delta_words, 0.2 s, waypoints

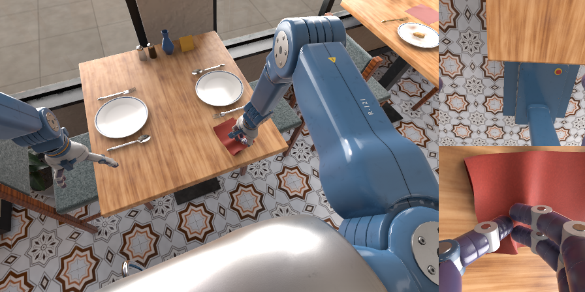R 90 792 495, -14 97 18, -56 -23 79, 0, tips 0 -7 143, 12 6 145, -12 6 145. L -383 640 279, 0 100 0, 93 0 37, 126, tips 0 75 145, 12 -74 147, -12 -74 147. Camera 1585, 1 86 50, 100 -1 0

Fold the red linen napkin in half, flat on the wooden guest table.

R down 6 tipaway 1 open 4t500496502i500504501m500504501 L right 0 tipaway 0
